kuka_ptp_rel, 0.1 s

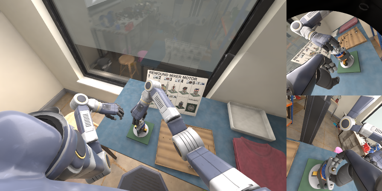R joints -33 52 -14 40 46 -106 -109, 380 146 151, -1 0 -100, -92 39 1, 24, tips 15 27 124, 24 65 125, 7 65 125, -10 43 56, -22 42 51. L joints 48 7 -2 99 52 -114 -89, 350 286 154, 10 -18 -98, -46 87 -21, 19, tips 15 -30 125, 21 -64 125, 4 -65 126, -12 -65 122, -28 -67 109. Torso joints 709. Base. Camera 105 28 765, 60 22 -77, 34 -94 0

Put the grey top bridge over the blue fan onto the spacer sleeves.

R: PTP_REL {A1 -0.01, A2 -0.18, A3 -0.01, A4 0.16, A5 -0.01, A6 0.03, A7 0.03}
R: GRIP(9.0)
